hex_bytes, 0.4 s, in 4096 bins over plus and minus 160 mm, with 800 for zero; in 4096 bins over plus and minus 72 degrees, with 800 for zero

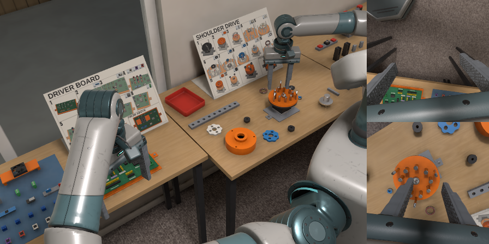R 313 902 1203, 0 100 1, -100 0 4, 58. L -190 688 534, 0 100 0, -64 0 -77, 128. Base. Camera 1046, -5 66 75, 100 8 0

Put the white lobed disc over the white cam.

9A2C928DD8067FF6E06F27FA807804800800800000800800800
